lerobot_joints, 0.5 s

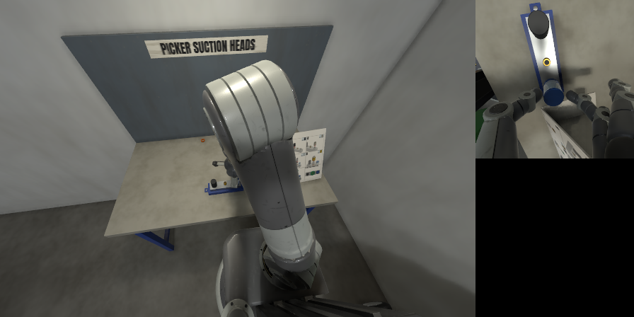R joints -49 21 -35 133 13 29 2, 458 104 101, 11 -3 -99, 97 -20 12, 45, tips 0 -36 176, 30 105 172, 0 32 178, -30 100 173. Torso joints 775. Base. Head -7 52. Camera 15 148 818, 62 -8 -78, -12 -99 0
{"j1.pos": -48.9, "j2.pos": 20.8, "j3.pos": -34.9, "j4.pos": 132.9, "j5.pos": 13.0, "j6.pos": 29.1, "j7.pos": 2.3, "grip.pos": 29, "thumb_x.pos": 0.0, "thumb_y.pos": -35.7, "thumb_z.pos": 175.8, "index_x.pos": 30.3, "index_y.pos": 105.0, "index_z.pos": 171.7, "middle_x.pos": 0.0, "middle_y.pos": 32.2, "middle_z.pos": 178.0, "ring_x.pos": -30.3, "ring_y.pos": 100.4, "ring_z.pos": 173.0, "t1.pos": 775.3, "forward.pos": 0.0, "left.pos": 0.0, "turn_left.pos": 0.0, "pan.pos": -7.0, "tilt.pos": 51.5}

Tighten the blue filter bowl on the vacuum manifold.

{"j1.pos": -43.9, "j2.pos": 19.8, "j3.pos": -30.4, "j4.pos": 133.3, "j5.pos": 12.2, "j6.pos": 28.0, "j7.pos": -7.8, "grip.pos": 33, "thumb_x.pos": 0.0, "thumb_y.pos": -38.4, "thumb_z.pos": 175.8, "index_x.pos": 30.3, "index_y.pos": 123.9, "index_z.pos": 157.9, "middle_x.pos": 0.0, "middle_y.pos": 35.6, "middle_z.pos": 177.9, "ring_x.pos": -30.3, "ring_y.pos": 124.3, "ring_z.pos": 157.5, "t1.pos": 775.3, "forward.pos": 0.0, "left.pos": 0.0, "turn_left.pos": 0.0, "pan.pos": -6.9, "tilt.pos": 51.5}
